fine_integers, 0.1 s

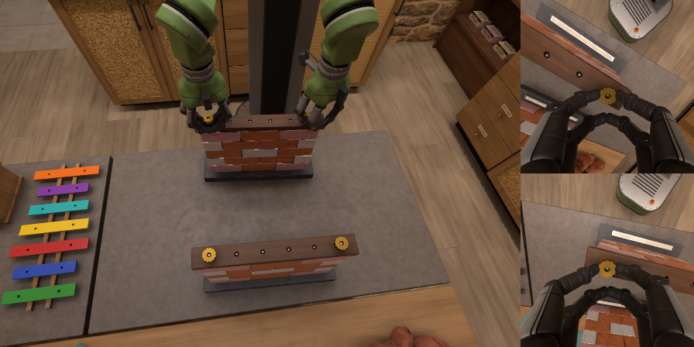R 618 -65 266, 0 0 -100, -51 86 0, 18, tips 18 -17 145, 18 18 146, -18 5 142, -18 -5 141. L 550 180 266, -1 0 -100, -72 69 0, 18, tips 19 18 146, 18 -17 145, -18 -5 142, -18 4 141. Base. Camera 999 124 782, -47 -8 -88, -21 98 2
61786,-6531,26624,8288,-30295,33,1838,1838,-1680,14545,1842,1757,14578,-1842,484,14150,-1842,-496,14148,54981,17967,26637,12329,-28843,-36,1828,1907,1756,14567,1842,-1672,14548,-1842,-545,14172,-1842,435,14121,0,0,0

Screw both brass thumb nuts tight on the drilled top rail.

62083,-7305,26742,440,-31475,13,366,1838,720,13345,1842,-1843,12678,-1842,-1716,12850,-1842,1704,12848,55409,17362,26753,5944,-30883,-52,342,1807,-844,13367,1842,1828,12648,-1842,1802,12706,-1842,-1865,12821,-13,-5,0
